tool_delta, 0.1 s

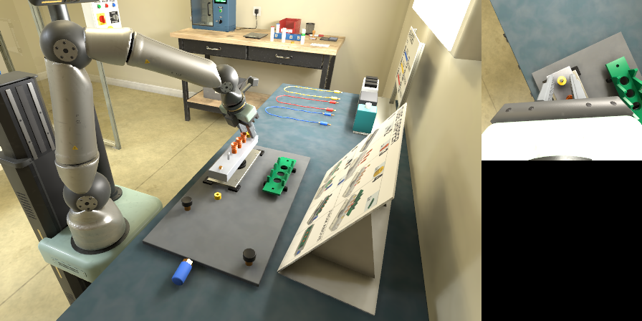R 34 440 863, 33 88 35, 74 0 -68, 31. Camera 529, 1 54 84, 100 -2 0

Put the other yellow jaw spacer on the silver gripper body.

R508501482500500500502
